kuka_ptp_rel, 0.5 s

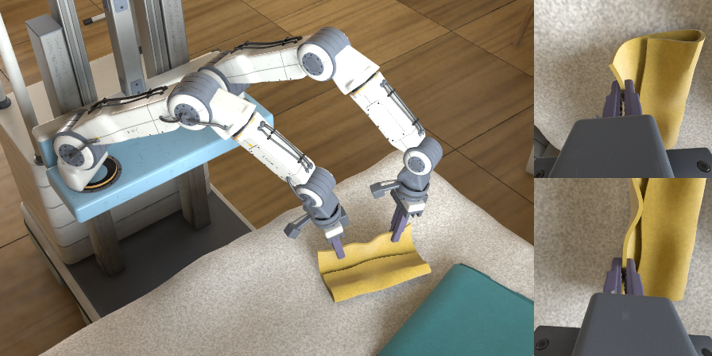R joints -36 54 77 18 40 -49, 718 186 58, 3 26 -96, 95 -30 -5, 3. L joints 18 53 78 7 57 50, 758 318 59, -9 -14 -99, 95 -30 -5, 3. Torso joints 452. Camera 1542 -550 1322, -61 41 -68, 58 81 -4

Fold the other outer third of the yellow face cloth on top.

R: PTP_REL {A1 6.13, A2 12.63, A3 -25.16, A4 3.38, A5 20.46, A6 -1.68}
R: GRIP(5.5)
L: PTP_REL {A1 -4.56, A2 17.92, A3 -36.22, A4 -4.29, A5 24.73, A6 7.71}
L: GRIP(0.0)
